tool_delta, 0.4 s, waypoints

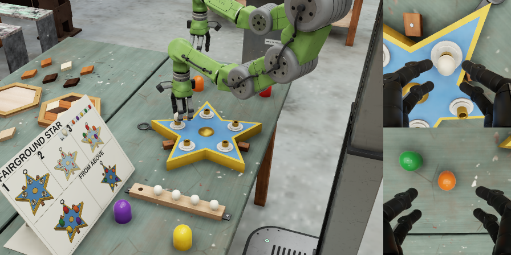R 34 766 1661, 0 100 0, -34 0 -94, 82, tips 18 -49 147, 18 49 147, -18 49 147, -18 -49 147. L -33 853 1321, 0 100 0, -29 0 96, 40, tips 18 28 146, 18 -28 146, -18 -28 147, -18 27 146. Base. Camera 941, 0 57 82, 100 0 0

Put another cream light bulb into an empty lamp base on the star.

R500500500500500500501t500500500i500500500m500500500r500500500 L503492461500500496499t500500500i500500500m500500500r500500500 B500500500
